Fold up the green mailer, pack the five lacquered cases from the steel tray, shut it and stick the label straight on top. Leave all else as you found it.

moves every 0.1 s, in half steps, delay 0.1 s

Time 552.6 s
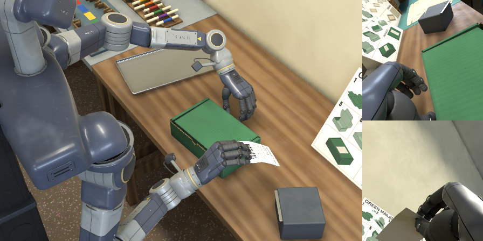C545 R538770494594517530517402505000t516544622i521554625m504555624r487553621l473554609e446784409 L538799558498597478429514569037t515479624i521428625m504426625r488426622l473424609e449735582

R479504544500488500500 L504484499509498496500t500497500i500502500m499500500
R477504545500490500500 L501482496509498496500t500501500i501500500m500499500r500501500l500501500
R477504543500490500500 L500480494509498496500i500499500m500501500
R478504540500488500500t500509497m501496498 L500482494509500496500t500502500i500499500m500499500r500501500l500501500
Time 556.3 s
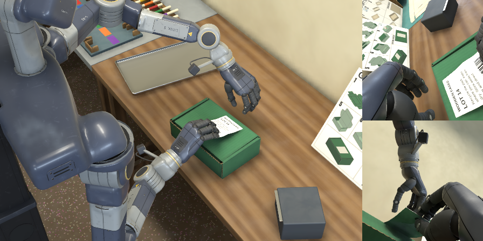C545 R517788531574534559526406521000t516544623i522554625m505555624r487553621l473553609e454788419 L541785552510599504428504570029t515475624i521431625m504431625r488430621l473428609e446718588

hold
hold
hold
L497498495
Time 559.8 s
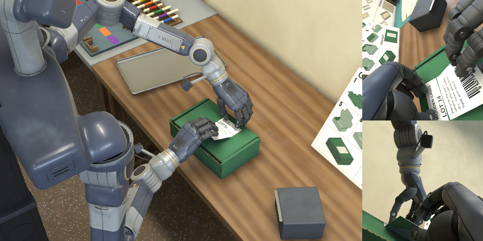C545 R515787529573536558528407522019t516528625i521562625m505562625r487563621l473564609e454788417 L535793545509599506428502569029t516475624i521431625m504431625r488430621l473428609e445717588

R476500481 Lt498502501
R476498481t499502499 Lt497502501
R478496481t498503499 L499510504t495503501
R480496482t499503500
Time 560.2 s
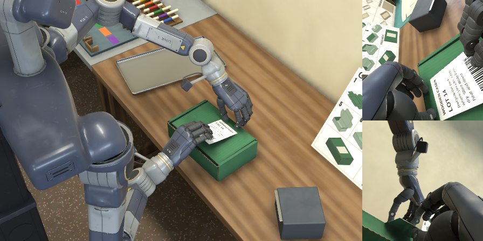C545 R511786526573536558528407522020t514528624i521563626m505563626r487563621l473566609e454786413 L535793545508599507428502569030t517475624i521430625m504431625r488430621l473428609e445717588

R485496487 Lt496502501
R490498491
R493498496t501501500 Lt496502500
hold
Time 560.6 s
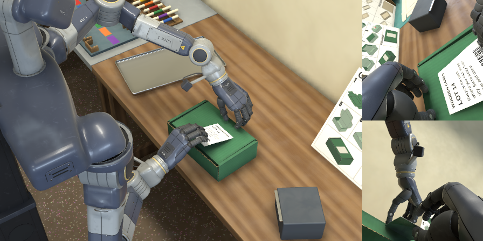C545 R508786523573536558528407522017t514530624i521563626m505563626r487563621l473566609e453785410 L535793545508599507428502569030t516475625i521430625m504431625r488430621l473428609e445717588

Lt495502500
hold
Lt495502500
hold
R502500501t501500500 Lt495502500
hold
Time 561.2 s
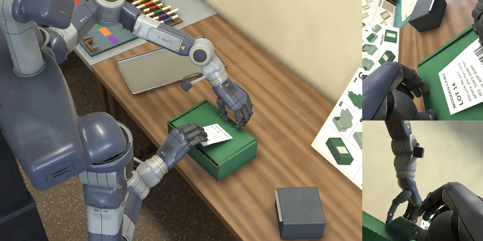C545 R508786523573536558528407522017t515531624i521563626m505563626r487563621l473566609e453785410 L535793544508599507428501569030t516476624i521430625m504431625r488430621l473428609e445717588

hold
hold
L499506504t494502500
L499504504
R501498502 L499498504
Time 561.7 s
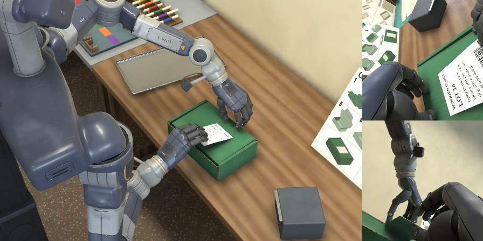C545 R508786523573536558528407522017t515531624i521563626m505563626r487563621l473566609e453785410 L535793544508599507428501569030t516476624i521430625m504431625r488430621l473428609e445717588

R501498502 L499494504
R502498501 L498488501t502500500i500501500
R504498501 L495486496t504499500
R506498502 L493486494500502500500t504499500
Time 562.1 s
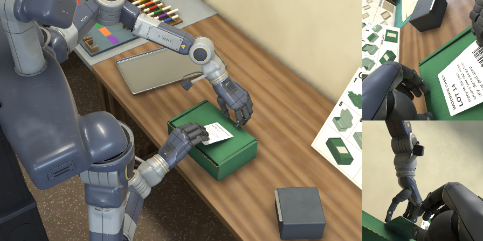C545 R509786524573536558528407523017t515531624i521563626m505563626r487563621l473566609e453785410 L535792545508599507428502569032t510477624i521430625m504431625r488430621l473428609e445716588

R507500504t500499501 L494488492t503499500
R507500504 L494490490
R506498502 L494492490500502500500e497504503
R504500501t499500500e493502504 L494494492
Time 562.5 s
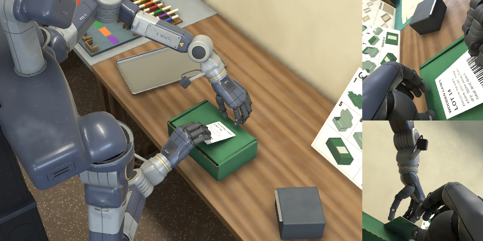C545 R510786525573536558528407522018t515530625i521563626m505563626r487563621l473566609e453786411 L534790544508599506428502570030t514476624i521431625m504431625r488430621l473428609e444714589

R502500501 L494496492
hold
R498498499
Rt500501499
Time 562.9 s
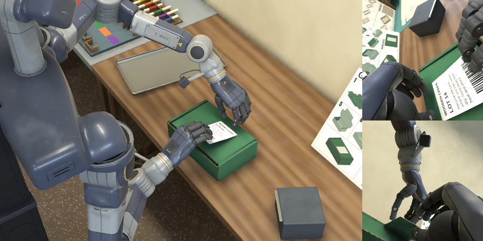C545 R511785525573536558528407523018t514530625i521563626m505563626r487563621l473566609e453786412 L533789543509599506429502570030t515476624i521431625m504431625r488430621l473428609e444715589

hold
hold
hold
hold
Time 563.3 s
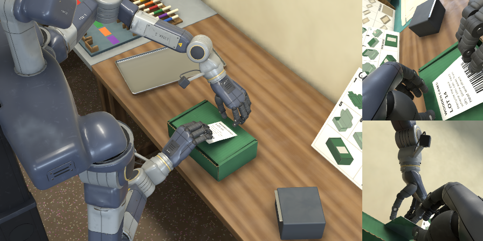C545 R511786525573536558528407523017t515531624i521563626m505563626r487563621l473566609e453786412 L533789543508599506429502570030t515476624i521431625m504431625r488430621l473428609e444715589

R497500497t501499500
hold
hold
R498498499
hold
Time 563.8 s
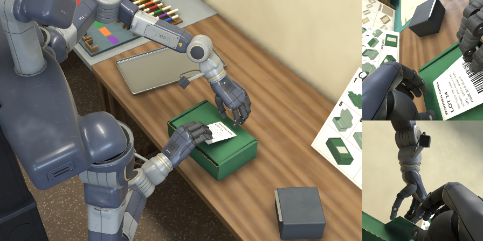C545 R511786525573536558528407523018t515530624i521563626m505563626r487563621l473566609e453786412 L533789543508599506429502570030t515476624i521431625m504431625r488430621l473428609e444715589

hold
R500498500
R502498501500498500500t500500501
R505500504
R505500504500498500500t499501501
R505498504500498500500
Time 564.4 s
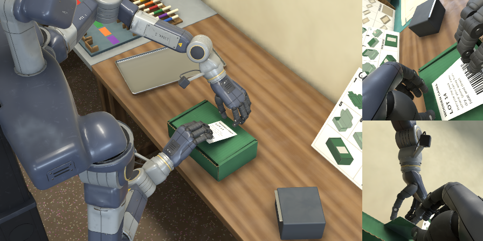C545 R511785525572536559528407523018t515530625i521563626m505563626r487563621l473566609e453786412 L533789543508599506429502570030t515476624i521431625m504431625r488430621l473428609e444715589

R505498504t499501500
R505500505500498500500
R505500504t500500499
R503498503500498500500
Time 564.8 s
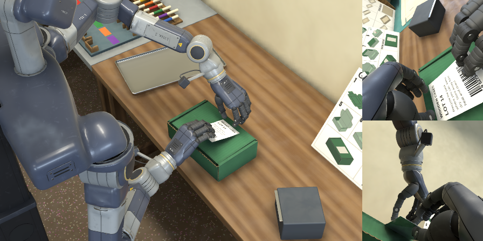C545 R513786527571537560528407523017t515531625i521563626m505563626r487563621l473566609e453786413 L533789543508599506429502570030t515476624i521431625m504431625r488430621l473428609e444715589

hold
hold
hold
R499502498
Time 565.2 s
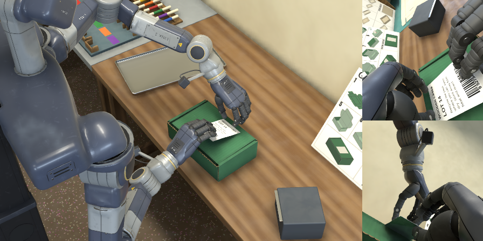C545 R514786527571537560528407524017t515531624i521563626m505563626r487563621l473566609e453786414 L533789543508599506429502570030t515476624i521431625m504431625r488430621l473428609e444715589

R499504498t501500500
R498506499 L495498496498500499500
R498506499 L494498492
R498506499 L491500489498500501500
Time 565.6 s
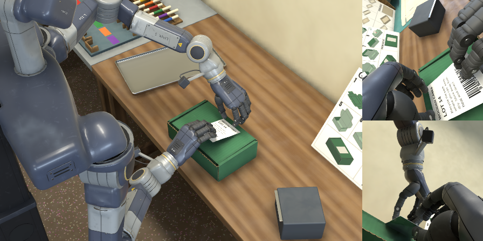C545 R514787527571537560528407524017t515531624i521563626m505563626r487563621l473566609e453786414 L533789542509599506429502570030t515476624i521431625m504431625r488430621l473428609e444715589

R498506499t500499500 L489500487497500503500
R498506499 L489500487495500503500
R499504498 L487498486495500503500
L487500488495500503500
